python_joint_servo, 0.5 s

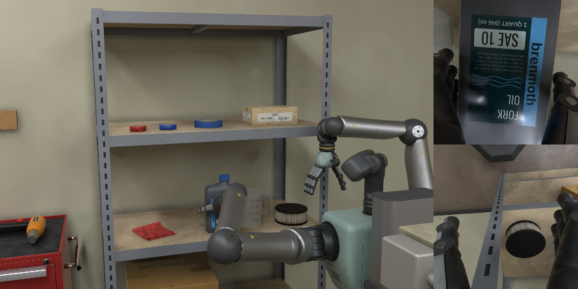R joints 169 3 -105 91 -85 79 80, 303 36 189, 0 0 -100, 0 100 0, 126, tips 0 -75 145, 23 74 147, 0 74 147, -23 74 147. L joints 68 117 -36 139 -48 -1 37, 473 421 92, 90 -6 -44, 6 100 0, 126, tips 0 76 145, 23 -74 146, 0 -74 147, -23 -74 147. Torso joints 505. Camera -1202 902 623, 95 -27 -15, -27 -96 -1
right.servo_j([2.948, 0.046, -1.839, 1.582, -1.480, 1.372, 1.391])
right.gripper.move(0.126)
right.move_thumb(0.000, -0.075, 0.145)
right.move_index(0.023, 0.074, 0.147)
right.move_middle(0.000, 0.074, 0.147)
right.move_ring(-0.023, 0.074, 0.147)
left.servo_j([1.194, 2.039, -0.633, 2.433, -0.834, -0.014, 0.640])
left.gripper.move(0.126)
left.move_thumb(0.000, 0.076, 0.145)
left.move_index(0.023, -0.074, 0.146)
left.move_middle(0.000, -0.074, 0.147)
left.move_ring(-0.023, -0.074, 0.147)
torso.move(0.505)

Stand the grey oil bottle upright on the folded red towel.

left.servo_j([1.193, 2.039, -0.631, 2.432, -0.834, -0.015, 0.639])
left.gripper.move(0.105)
left.move_thumb(0.000, 0.061, 0.145)
left.move_index(0.023, -0.059, 0.147)
left.move_middle(0.000, -0.059, 0.147)
left.move_ring(-0.023, -0.075, 0.146)
